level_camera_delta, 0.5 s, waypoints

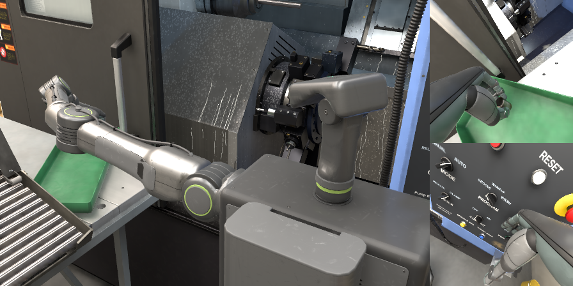R 671 464 763, 0 100 0, 55 0 84, 114, tips 18 -13 147, 25 124 148, 5 125 149, -15 125 145, -33 123 122. L -414 759 1511, 0 100 0, -61 0 -79, 16, tips 17 -34 148, 25 -69 149, 4 -68 149, -15 -64 145, -33 -65 130. Camera 1754, 0 45 89, 100 0 0

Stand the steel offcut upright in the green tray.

R500500500500500500500 L501507500500500500486t502483495i499510496m501508496r500500500l500500500
